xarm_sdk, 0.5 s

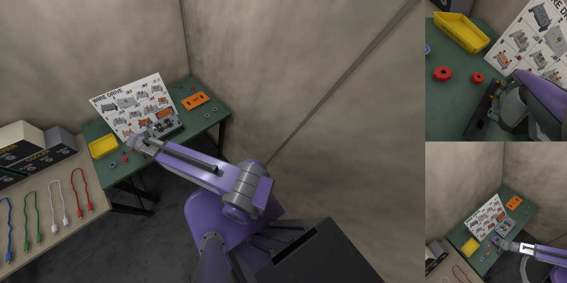R 602 344 30, -1 0 -100, 99 16 -1, 0, tips 18 36 104, 19 58 104, 7 32 74, -8 28 68, -16 31 58. Base. Camera 15 142 826, 45 -23 -86, -46 -89 0
arm.set_servo_cartesian([601.6, 343.8, 30.1, -179.5, 0.1, 99.0])
arm.set_gripper_position(0)
arm.move_thumb(17.6, 36.2, 104.0)
arm.move_index(19.1, 58.2, 104.2)
arm.move_middle(6.9, 31.7, 73.6)
arm.move_ring(-8.3, 28.5, 67.5)
arm.move_little(-16.1, 30.6, 57.7)
base.move(0.0, 0.0, 0.0)

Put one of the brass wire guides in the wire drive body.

arm.set_servo_cartesian([614.1, 307.6, 95.5, -180.4, 0.0, 98.4])
arm.move_thumb(17.8, 40.9, 101.1)
arm.move_index(20.3, 51.1, 100.3)
arm.move_middle(6.9, 31.7, 70.6)
arm.move_ring(-8.3, 28.5, 63.5)
arm.move_little(-16.0, 30.5, 56.9)
base.move(-0.1, 0.0, 0.0)
